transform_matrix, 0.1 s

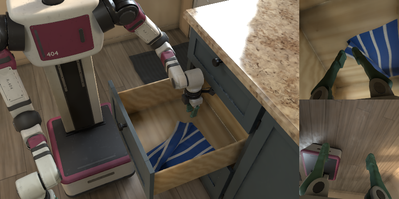R 466 -212 534, 0 0 -100, 0 -100 0, 100. L 254 443 538, 1 8 -100, 100 1 1, 18. Camera 913 -46 1506, -61 27 -74, 39 92 1
right matrix: 1.000 0.000 0.000 0.466 0.000 -1.000 -0.001 -0.212 0.000 0.001 -1.000 0.534; gripper: 0.100
left matrix: -0.010 1.000 0.010 0.254 0.997 0.009 0.077 0.443 0.077 0.011 -0.997 0.538; gripper: 0.018

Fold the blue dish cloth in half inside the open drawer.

right matrix: 1.000 0.000 0.000 0.466 0.000 -1.000 0.000 -0.212 0.000 0.000 -1.000 0.534
left matrix: -0.063 0.998 0.011 0.251 0.996 0.062 0.066 0.439 0.065 0.015 -0.998 0.530
